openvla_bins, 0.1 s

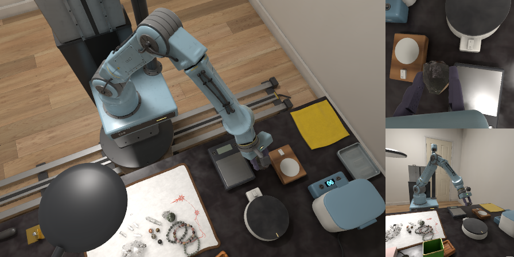R 213 122 906, 40 77 50, -77 58 -27, 40. Camera 970, 0 -42 -91

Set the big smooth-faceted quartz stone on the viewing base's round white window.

146 124 130 127 127 124 108
